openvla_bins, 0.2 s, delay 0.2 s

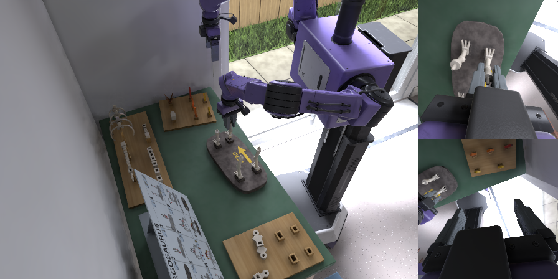R 12 -365 1295, 4 67 74, -22 -71 67, 94. L 85 -63 1295, 4 68 74, 88 -38 30, 17. Base. Camera 1822, -4 -67 -74

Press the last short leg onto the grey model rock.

128 128 128 128 128 128 255 129 130 131 128 128 128 0 128 128 128
